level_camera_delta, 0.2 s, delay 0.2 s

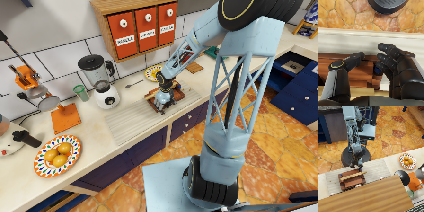R 40 722 563, 1 100 1, -83 1 -56, 33, tips 0 -29 176, 30 26 178, 0 27 178, -30 27 178. Camera 795, 0 78 62, 100 0 0

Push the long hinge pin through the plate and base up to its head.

R495499507500500500499t500499500i500500500m500500500r500500500
